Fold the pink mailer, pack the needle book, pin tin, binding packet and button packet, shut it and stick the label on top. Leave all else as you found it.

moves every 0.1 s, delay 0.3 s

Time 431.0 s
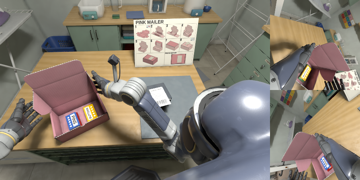C552 R449597329402517488499553585029t555604575i527645595m503651604r482645597l460623585e544632284 L419599311558517580574447458030t556396574i527357597m504346601r482355597l460377585e433632208 E468552

R502495506e502497512 L487493499m500501500r501500500
R501495507l500501499e501497512 L489493501m500500499
R499495507e501496513 L491492504
R498495506l500501499e500496513 L492492508
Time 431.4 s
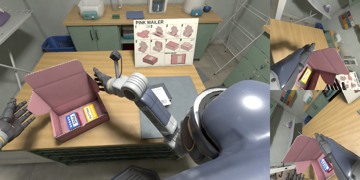C552 R450596332402518488500553585030t555604575i527645595m504653602r482645597l460623585e545631289 L412596310558517580574448458029t556396574i527357597m504347602r482355598l460377585e426629207 E468552

R498494505 L493493510
R497494505 L494494511
R497496504l501499501 L496495509
R499498502
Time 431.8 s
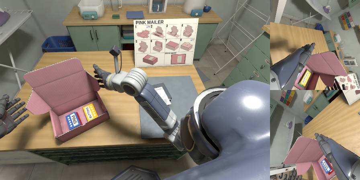C552 R450594335402518488500553585030t555604575i527645595m504653602r482645597l459624584e545629295 L408593313558517580574448458029t556396574i527357597m504347601r483355598l460377585e417626208 E468552

hold
Rl500499500
L501499499
R500500500501499500500 L503500501500498500500
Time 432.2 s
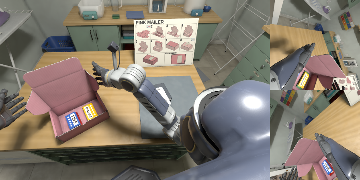C552 R449592337402518488500553585030t555604575i527645595m504653602r482645597l460623585e545628297 L407592316558517580574448458029t556396574i527357597m504347601r483355598l460377585e414625209 E468552

R498500503500497500500 L508500503500496500500
R498500504500496500500l500500501 L511500503500497500500
R499500501 L511499502
R498499497 L509499500l500501501
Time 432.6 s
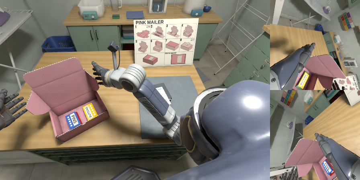C552 R448592337402518487498552585030t555604575i527645595m504653602r482645597l460622585e545628298 L407592317556517581575448459029t556396574i527357597m504347601r483355598l460377585e415625210 E468552

R497499495 L509499499
R497499496 L509499499
R497499496 L510499501
R496499495 L510499502
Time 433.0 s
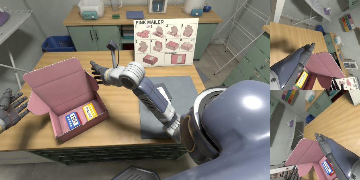C552 R447592337403518484496553585030t555604575i527645595m504653602r482645597l460623585e545627299 L411592318554517582576448461029t556396574i527357597m504347601r483355598l460378585e417626211 E468552

R496500495 L510499501l500500501
R496500495 L509500501
R496499496 L509500502
R496499496 L509499503500500500500
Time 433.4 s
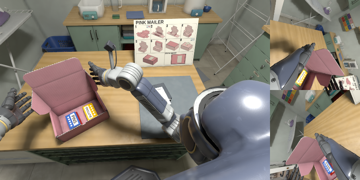C552 R445592336403518484496553585030t555604575i527645595m504653602r482645597l460623585e544627300 L415592318554517582576448461029t556396574i527357597m504347601r483355598l460378585e418627212 E468552

R497500496l500500499 L508499504e496499502
R497500496 L508499503l499501501e497499502
R496499496r501500500 L506499502e499500502
R497499497r501499501l500500501 L505500501m500501501e500500501
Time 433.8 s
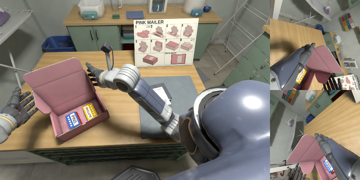C552 R443592334403518484496552585030t555604575i527645595m504653602r482645597l460623585e543627300 L418592320554518582576448461029t556396574i527357597m504347601r483355597l460377585e417626213 E468552

R498500497l500500501 Lm500501502
R499500498r500498503
Rm500497503 Lr499502502
Rm500497504r500497503 Lr499502503l500501501
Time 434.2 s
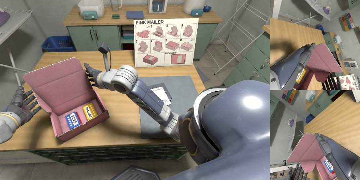C552 R442592334403519485497552585031t555604575i527645595m504655600r482646595l460623585e542627301 L420592321554518582576448462030t556396574i527356597m505346600r483354596l460377585e417626214 E468552

R499500498r500497503 L503499501
R498500497m500496504 L504500502m500502503
R497500496m500497504 L505500502m500503503
R497500495m499496504 L506500502r500503503
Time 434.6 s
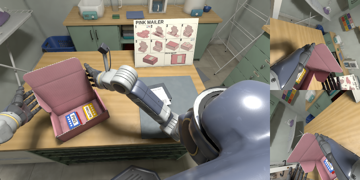C552 R442592334403519485497552585031t555604575i527645595m505655600r482646597l460623585e542627301 L420592321553518583576448462030t556396574i527356597m504345601r482354596l460377585e417626214 E468552

R498500494500499502500i500498502m499495506r500497503 L507501500501501499500
R500502493501498503500i500498502 L508502497503502500500l501500500
R501503491501498503500i500499501m499494507 L509503495504502500500m499504504r499503504
R502503489501498503500i500498502m499493507r500497503 L509503494504502500500m499504505
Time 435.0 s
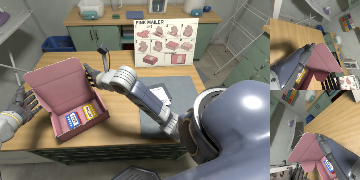C552 R441592333403519486498552586032t555604575i527646594m505656599r482645597l460623585e542627300 L420592321553518583577449463031t556396574i527356596m505345600r483354596l460378585e418626214 E468552

R502504489502498504500i499497503m499493508 L509504494504502500500i499502502m499505505r499504505
R502505489502498505500m498493508r500497503 L509505494504502500500
R502505488502497504500i499497503m498493508r500497503 L509506493505502500500m499505506l499500500
R503505488502497504500m497492508r500497503 L510506493505503499500i498502502m498505506r498504504
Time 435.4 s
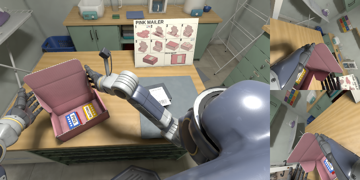C552 R443594331402516488497548588031t555604575i527645595m505655600r483644598l460623585e543630292 L422593318552516584579453460030t556396574i527356596m505345600r483354596l461377585e427630211 E468552

R503506488502497504500i499497504m497492508r500497503 L510506493504503499500
R502506488502497504500i499497504r500498503 L510506493504502500500i498502503
R502506487502497505500i499497504 L510506494505502500500m497505506
R502506487502497505500i499497503m496492508r500499502 L510506494505503499500m497506506
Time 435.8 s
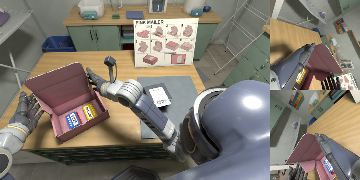C552 R446596327402513488494542590030t555604575i527643596m506654601r483643599l460623585e544633278 L424595315552512585580458457030t556396574i527357597m506346601r483355597l460377585e444634209 E468552

R501506488501497504500r499501499 L510506493504503499500r498504504e548493509
R501506488501497503500i498497503m496492508 L510506494504503499500i499501502m496506507e543491509
R501506488501497504500m497492509e492494464 L510506494504503499500
R501506488500497504500m497492509r500501498e492492465 L510507493504503499500i500501500m496506507
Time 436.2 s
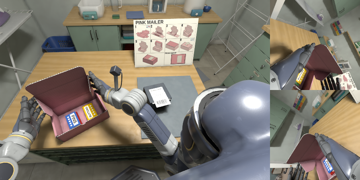C552 R448598325401509488493537592029t555604575i527643597m505653601r483643600l460623585e542633260 L426597312551509585581463455030t556396574i526357597m506346601r483355597l460377585e467632211 E468552

R501505489500497503500 L509506495i500501501m496506506
L507504498501503498500m496505506
Rm497492508r500501499 L506502501i500501501m496506506
Ri498497503 L505501502
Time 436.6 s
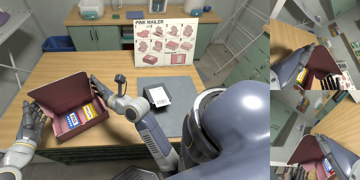C552 R450600321401506489491534594030t555604575i527643597m504654602r482644598l460623585e539630245 L428599308551505586582467453030t556396574i526357597m505346601r481355597l460377585e481627213 E468552

Lm496508508r500503504
Lm496507507
R497503494i498497504 L506502499501504498500
R500505492499495501500m498492508 L506504496501505498500m497507507r500503502
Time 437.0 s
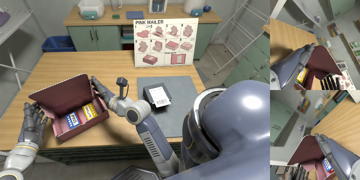C552 R450600321401505489491533594029t555604575i527643597m504653602r482645597l460623585e539630244 L428599308551505586582468453030t556396574i527357597m504346601r481355598l460377585e482627213 E468552

R503506490500493502500i498498503 L507506494502506499500r500502502
R504507489500493502500 L507507493502506499500m497507507r500502502
R503507490500494502500 L507507492502506499500
R503506490500494502500i499499501 L506506493502506499500m497507508
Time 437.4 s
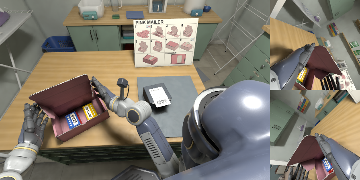C552 R451601320401505487489532594029t555604575i526643598m504653602r482645597l460623585e539628241 L429600306553505585581468451029t556396574i527357597m504346601r482356598l460377585e484626213 E468552

R503506491499494502500 L506506493502506499500r501502502
R502506491499494501500m499493507 L506506493501506498500r501502501
R502507491499494501500 L506506494501506498500r501501501
R502507491499495502500 L506507494501505499500i499500500
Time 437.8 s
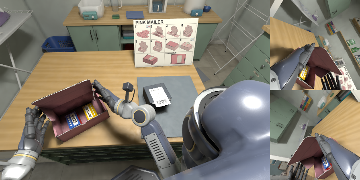C552 R455604317402503482483530594029t555604575i526643597m504653603r482645597l460623585e540626236 L430603302557503582579471446029t556396574i527357597m504346601r482356599l460377585e487624213 E468552

R502507492500495502500m498494507 L506508495501504499500m498507507
R502507492 L506507495501504499500
R501506493499496501500 L505506496501504499500
Ri500498502m499495505 Li501500500m497508508r499500500
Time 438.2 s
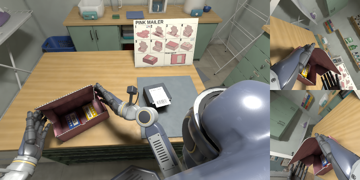C552 R457606315402502478480528594029t555604575i526644597m504653603r482645597l460623585e541624232 L431606299560502580577472443029t556396574i526357597m504346602r483356598l460377585e489623213 E468552

hold
Rm499495505
hold
R499502496499496501500 L504502499500504498500r500499499
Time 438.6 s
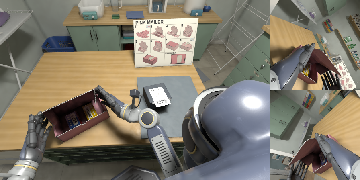C552 R458608314403502477478528594029t555604575i527643597m504653603r482645597l460623585e541623231 L431607298561502579576473441029t556396574i527357597m505346602r482356598l460377585e490623213 E468552

R501504495499494501500m499495505 L504505496500506498500
R503506495499493500500 L503507495500507498500
R504507495499493501500i499498502m499495504 L503507494500507498500
R504506495498492501500 L503507494500507498500
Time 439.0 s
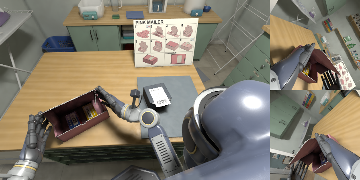C552 R459609313403502474475528593029t555604575i527643597m504652603r482645597l460623585e541624231 L432608297564502577574473439029t556396574i527357597m505346601r482355598l460377585e489623213 E468552

R504506495498492500500 L503506495500507497500
R504506496498493500500m500495505 L502506495499507497500m496508509
R504506496498493500500m500495505 L502506494499508498500
R503504496498494500500i498498503 L502505496500507498500
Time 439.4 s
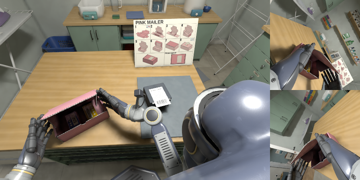C552 R461611312405502467469529591029t555604575i527643597m504652603r482645597l460623585e541624232 L432610294568501573570472435029t556396574i527357597m505346601r482355597l460377585e486625213 E468552

R500502497 Lm496508508
L504501500m496509508
Rm500496504
Ri499498502 Lm497508507
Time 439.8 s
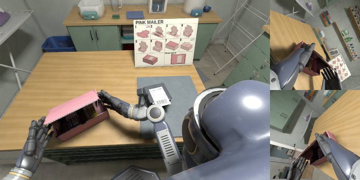C552 R463613311407501463465530589028t555604575i527644597m504651604r482645597l460623585e541625234 L431612292572501569566471431029t556396574i527357597m504347603r482355597l460377585e483626214 E468552

Rm500497504
hold
Rm500498503 Lm498506507
Rm500500501
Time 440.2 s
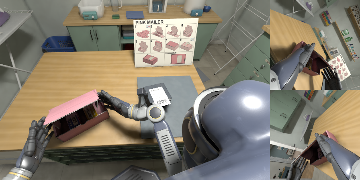C552 R463613311407501463465531589028t555604575i527643597m504651604r482645597l460623585e541625234 L431612292572501569566471431029t556396574i527357597m503348602r482355597l460377585e483626213 E468552

Rm500501500 Lm499507507
Rm500499501 Lm499507507
R500500499m501500500 L502500500
R501500500i498497503 L501500499m499506507
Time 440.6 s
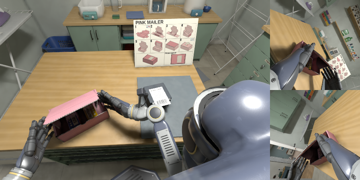C552 R463613311407501463465531588029t555604575i527644596m504652604r482645597l460623585e541625234 L432612292572501569566471431029t556396574i527357597m503347603r482355597l460377585e483626214 E468552

R502499500 L500499498500502499500
R504498501i500501499 L497499497m500503503
R505498502i501502498m500501498 L496498497m500504503
R506498503 L496498496m501503502
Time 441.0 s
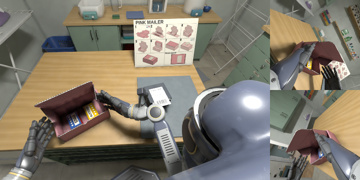C552 R464612311408501461464531588028t555604575i525641599m505652604r482645597l460623585e541626235 L431612292573501568565470430027t556396574i527357597m503351608r482355597l460377585e482627213 E468552

R507497504i501501499m500501498 L495497495m501501501
R509496506m499502497 L492495494m501498499
R510494510501497499500m499502496 L490492494499501502500m501497498
R510492514502494497500m500503496 L489489496498502504500m500495494
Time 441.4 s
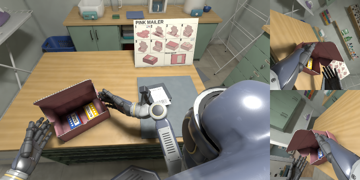C552 R466612313408501461463531588028t555604575i526643597m505651606r482645597l460623585e540626236 L429611290574500568565470430026t556396574i527357597m504353609r482355597l460377585e480628214 E468552

R507491518502491495500 L490487500496503506500m500496495
R504490521503489494500 L493485504495504509500m500496495
R503489521503487493500 L495484506494505510500
R503488520503486492500 L496484506494505510500m500499499
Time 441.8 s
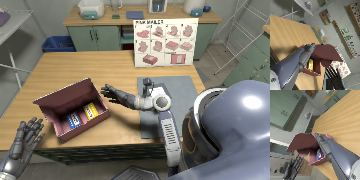C552 R470609319412506454457531585028t555604575i527644597m504650606r482645597l460623585e540631250 L425607289575507565564471429028t556396574i527357597m504349604r482355597l460377585e469632213 E468552

R503488520504487492500 L497484506494505511500
R502488519504487492500 L497484506494504511500
R500490518504487492500 L496483506495504510500
R497494517504487492500 L495483506495505510500
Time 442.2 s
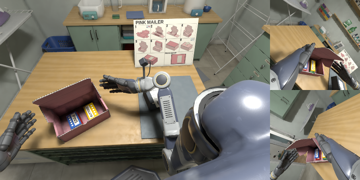C552 R471604328424518437445533577028t555604575i527644597m505650606r482645597l460623585e540633278 L423601292577526558563474427029t556396574i527357597m504346602r482355597l460377585e449634211 E468552

R492498516504486493500 L496484506494505511500e447487502
R488501515503487493500 L497484506494505511500
R490502510503490494500 L497488504495503508500
R496501503 L499494501
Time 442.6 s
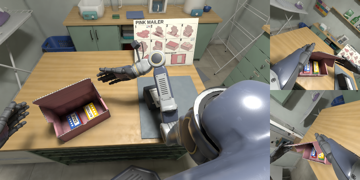C552 R470602335442530424433536565028t555604575i527644597m505650606r482645597l460623585e540627300 L421594294576543549562478424029t556396574i527357597m504347602r482355597l460377585e427630211 E468552

hold
L502499498501500500500
L501499499
Lt504502501i499500500
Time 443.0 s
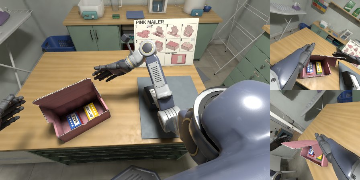C552 R468603338451535420430538560028t555604575i527644597m505650606r482645597l460623585e539623307 L420592295574551545561479424029t556396574i527357597m504347602r482355597l460377585e417626213 E468552

Lt523521509i498503503m500503502r501501501
Lt529554526i496508507m500509505r502504503l502499500
Lt509586538i495512509m500514506r503506504l505499499
Lt466603532m500518503r504511505l508498499
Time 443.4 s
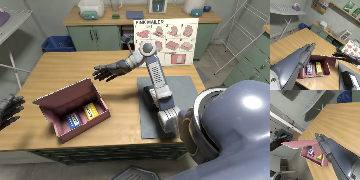C552 R468603338451535420430538560028t555604575i527644597m505650606r482645597l460623585e539624307 L420592296574550545561479424033t562400576i526357598m504347603r482355598l460377585e418626213 E468552

Lt435591511i498506504r503507503l507498498
Lt443557494i499502501l505499499
Lt467528488m500502499r501503501
Lm500501500
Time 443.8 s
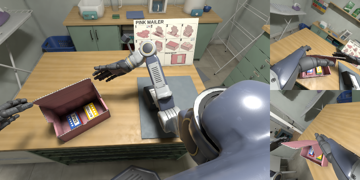C552 R468603338450535420430538560028t555604575i527644597m505650606r482645597l460623585e539624307 L420592296574550545561479424096t549508618i522369607m504367608r487366604l467375584e418626213 E468552

Lt498504496
Lt498501498
R500499500 Lt499500500r500501501l500500501
R498500502501497498500 L501499501498502502500t499497503i500502502m500501501
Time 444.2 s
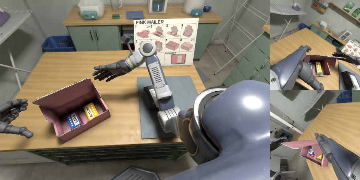C552 R468603338450535420430538560028t555604575i527644597m505650606r482645597l460623585e539624307 L420592296574550545561479424096t516536607i521370607m504369608r487369605l469375584e418626213 E468552

R495501504501495497500 L500499503496503504500i500504504m500504504r500504503l501503504
R491503508502492495500 L500498506495504506500t500495503i500503502m500502501r500504503
R489504510503490494500 L501497507494506507500t500488507i500507504m500505502r500506505l501504504
R489503511503489494500 L500497508493506508500t500497503i500505504m500505504l501503503
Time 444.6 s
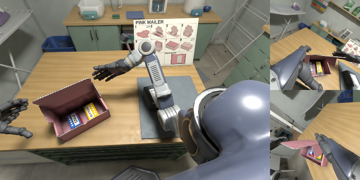C552 R467603339454537419429539558028t555604575i527644597m505650606r482645597l460623585e538622310 L420592296573554542560479423096t515534609i521372609m504371609r488371606l470377586e414625214 E468552

R488504510503489494500 L500497508492506508500i500503503m500504504r500505504l501504504
R488504510503489493500 L501497507492507508500t500502500i500502503m500503504r500504503
R488506510503489493500 L502497507492507508500t500496503i500504503m500504503r500505504l501503503
R488509507502489494500 L502497508493506508500i500505504m500505504r500505504l501503503e476473511
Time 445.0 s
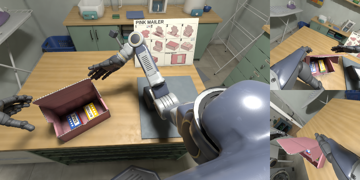C552 R462605344472543414424544547028t555604575i527644597m505650606r482645597l460623585e534613320 L420591299570566529555477420096t515528613i521378613m504376613r488377611l471381590e403617219 E468552

R488513504501488493500 L503497509493506508500t500495503i500506504m500505504r500505504l500504503e475470508
R488516503501488493500 L508498510493506508500t500498501i500505504m500505504r500504502l500504504e481473513
R489518501501490494500 L515500512494505507500t500499501i500505503m500505503r500504502l500504503e487475518
R490519496501493495500 L519501514494505507500t500498501m500504503r500502501e490477521
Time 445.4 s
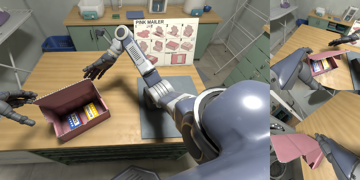C552 R457610348494547412421552534028t555604575i527644597m505650606r482645597l460623585e527603328 L420591303563577513550473418096t515525616i521382617m504381618r488383616l472385594e392605224 E468552

R490519492501495497500 L522501515494505506500t500497501i500503501m500504502r500502502l500503502e492476523
R490519488501496498500 L524501516495505506500t500496502i500502501e496477526
R491520486500497499500 L523501515495505506500t500496502i500502501m500503501r500502501l500502502e500479527
R492519485500498499500 L522501514495504506500t500497502e500476526
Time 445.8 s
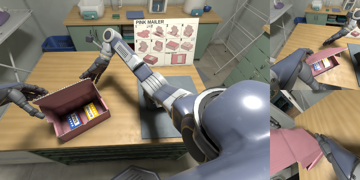C552 R453619347508548413422558524028t555604575i527644597m505650606r482645597l460623585e521598330 L427591309555584500546470416096t515522618i521387620m504386621r488386618l472389598e387594233 E468552

R494516485 L521501513495504506500t500494502i500504501m500503501r500502501e499474522
R499510487 L516501510496503504500t500486504i500508503m500505502e502481518
R503505489500500500500 L511500507498502503500t500498501i501500500m499500500e503490513
R503502493 L506500503t500493502i500502501m500501500
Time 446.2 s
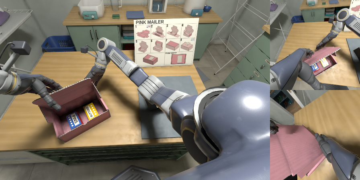C552 R449627341513548413422559521028t555604575i527644597m505650606r482645597l460623585e519602327 L437593315546588489543467416096t515517620i521390621m504389622r488388619l472391599e387583244 E468552

Rm500502498 L502499500t500505499i500496499m500499500
Rm500503496 Lt500496501i500501501m500502501
Lt500507498i500497499m500498500
Rm500501498
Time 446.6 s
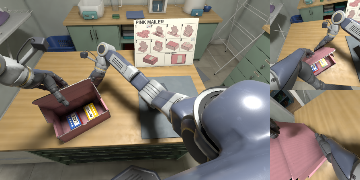C552 R449629338513548413422559521028t555604575i527644597m505651605r482645597l460623585e520604325 L439593317544589486542466416096t515511622i521392622m504391623r488389620l472391599e388580248 E468552

Rm500501499 Li500498499
Rm500502497 L500500499
hold
Rm500503496 L500500498
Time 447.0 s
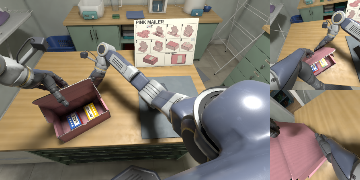C552 R449629338513548413422559521028t555604575i527644597m505651605r482645597l460623585e520604325 L439593317544589486542466416096t515516621i521390622m504390623r488389620l472391599e388580248 E468552

Rm500502497
Rm500503496
Rm500500499
Rm500503497 L501501499499500500500
L501503498498498500500
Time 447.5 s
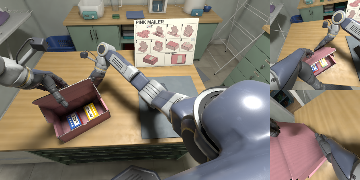C552 R449629338513548413422559521028t555604575i527644597m505651605r482645597l460623585e520604325 L439593317544589486542466416096t515516621i521390622m504390623r488389620l472391599e388581247 E468552

Rm499504495 L502505498497497500500
Rm500503496 L503508497496496500500
L503510497496495499500
L503510497496495499500e499498500
Rm500502497 L503510497495496499500e498494499
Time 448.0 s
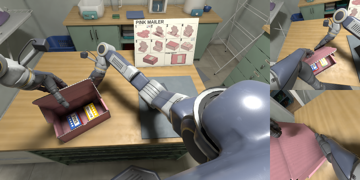C552 R450629338513548413422559521029t555604575i527644597m504652604r482645597l460623585e520604325 L439595316545588485545463419096t515516621i521390622m504390623r488389620l472391599e388581248 E468552

L502511499496498498500e498496499
L501512500496499498500e499500499
Rm500504495 L501511501496500498500r499501500
Rm500504495 L502510500497500498500
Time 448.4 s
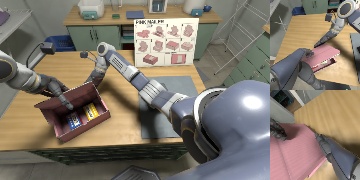C552 R449629338513548413422559521029t555604575i527644597m504652604r482645597l460623585e520605325 L441600316547586482549457424096t515516621i521390622m504389623r488389620l472391599e388581248 E468552

L502511499498500498500
Rm500502497 L501509498498500498500
Rm500502497 L501507498
L500505499
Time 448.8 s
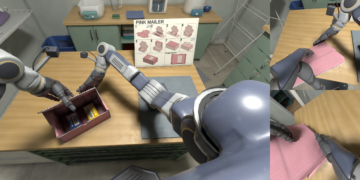C552 R449629338513548413422559521029t555604575i527644597m504653603r482645597l460623585e520604325 L441605316550584477548451427096t515516621i521390622m504389623r487389619l472391599e388582248 E468552

Rm500502497 L499503500
Rm500503496 L499503500
Rm500502497 L499503501
Rm500503496 Lt499498501
